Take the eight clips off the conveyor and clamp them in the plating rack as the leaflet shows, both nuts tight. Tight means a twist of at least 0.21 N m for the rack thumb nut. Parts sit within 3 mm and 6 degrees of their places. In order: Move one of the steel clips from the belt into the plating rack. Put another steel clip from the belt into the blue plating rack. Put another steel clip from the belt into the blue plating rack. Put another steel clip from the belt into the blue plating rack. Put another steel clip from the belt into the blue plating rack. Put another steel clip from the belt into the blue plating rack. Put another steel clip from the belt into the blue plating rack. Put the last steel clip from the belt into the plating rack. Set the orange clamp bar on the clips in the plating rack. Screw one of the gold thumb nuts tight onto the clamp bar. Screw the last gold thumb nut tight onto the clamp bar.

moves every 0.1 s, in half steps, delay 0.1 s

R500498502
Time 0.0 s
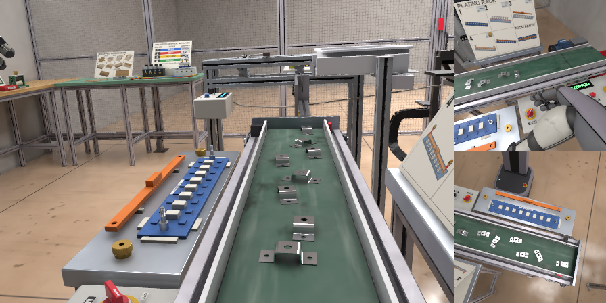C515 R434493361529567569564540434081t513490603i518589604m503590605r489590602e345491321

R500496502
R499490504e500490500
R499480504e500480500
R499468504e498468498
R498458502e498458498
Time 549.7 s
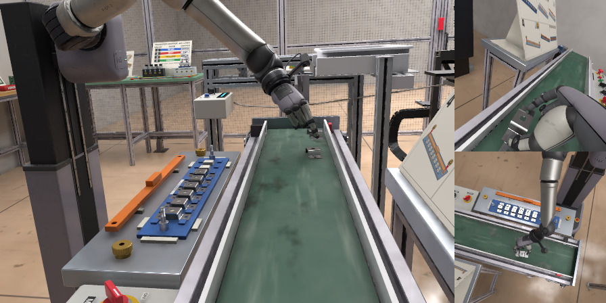C515 R542544452548588499499499400031t513510605i512570605m505538553r491536547e461461473

hold
hold
hold
R501498502502498499500
hold
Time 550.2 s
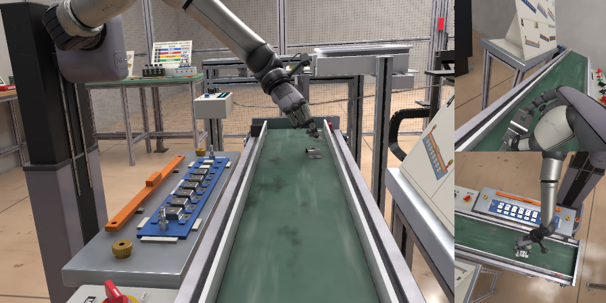C515 R542544452548588499498499400031t513510605i512570605m505538553r491536547e461461473

hold
hold
R497496503498498501500
R497496503498496501500
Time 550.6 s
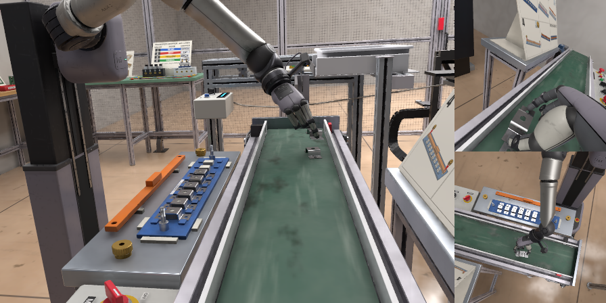C515 R542544452548588500499500400031t513510605i512570605m505538553r491536547e461461473

hold
R498498501500498500500
hold
R499498502
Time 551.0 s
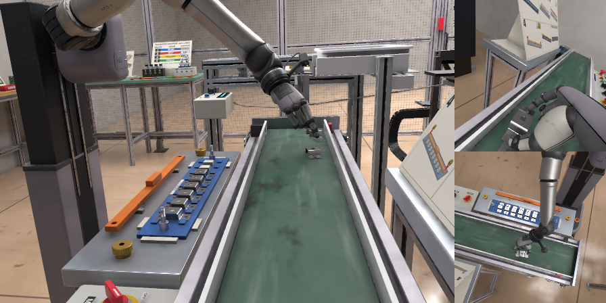C515 R542544452548588500501500400031t513510605i512570605m505538553r491536547e461461473

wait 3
R499496502500502500500
R499496502500504500500
hold
hold
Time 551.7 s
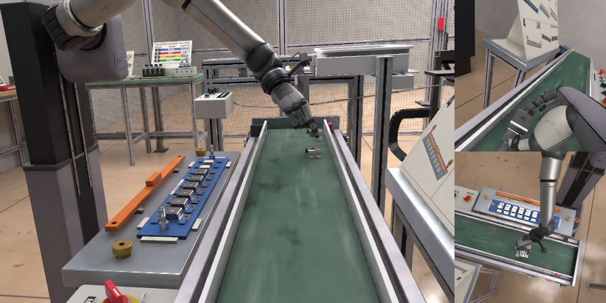C515 R542544452548588500500500400031t513510605i512570605m505538553r491536547e461461473

hold
R499498502500502500500
hold
hold
hold
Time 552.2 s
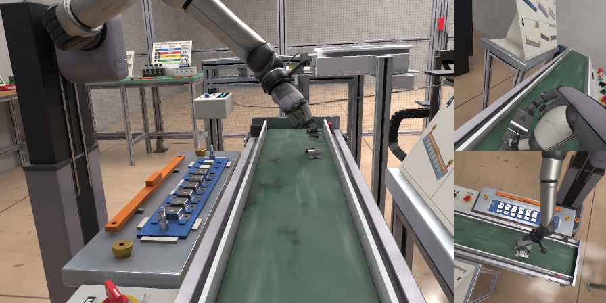C515 R542544452548588499499500400031t513510605i512570605m505538553r491536547e461461473

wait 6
R499498502498498499500
hold
hold
hold
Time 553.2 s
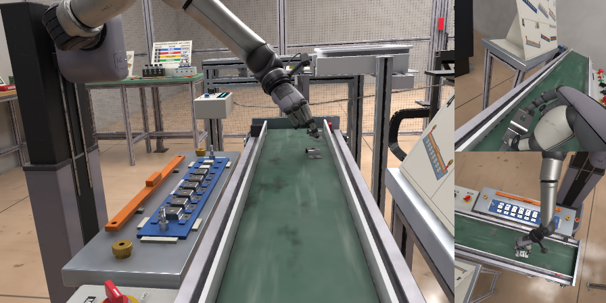C515 R542544452548588499499499400031t513510605i512570605m505538553r491536547e461461473

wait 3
R499496502502498501500
R499496502502496501500
hold
R499498502
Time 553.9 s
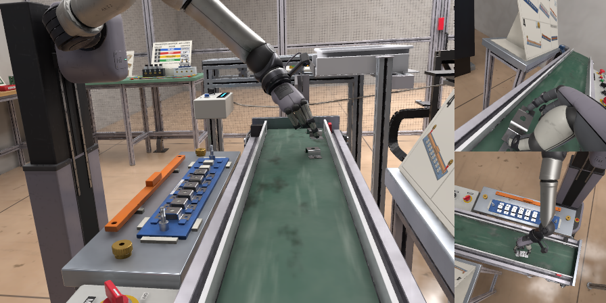C515 R542544452548588500500500400031t513510605i512570605m505538553r491536547e461461473

hold
hold
R499498502500502500500
R499498502498506499500
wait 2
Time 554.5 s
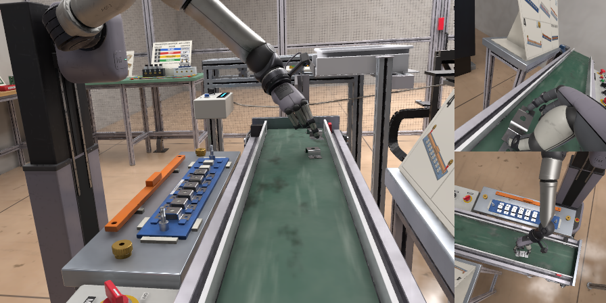C515 R542544452548588500500500400031t513510605i512570605m505538553r491536547e461461473

hold
hold
R497496503500498500500
hold
hold
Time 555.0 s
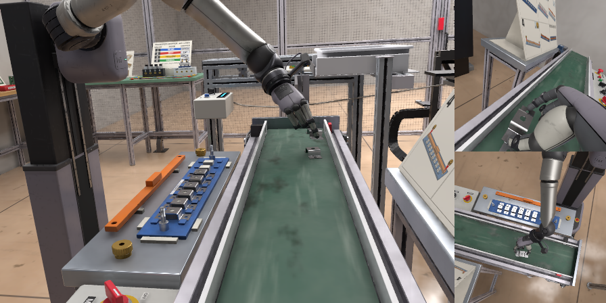C515 R542544453548588499499499400031t513510605i512570605m505538553r491536547e461461473

R499498502
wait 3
R499498502500502500500
hold
hold
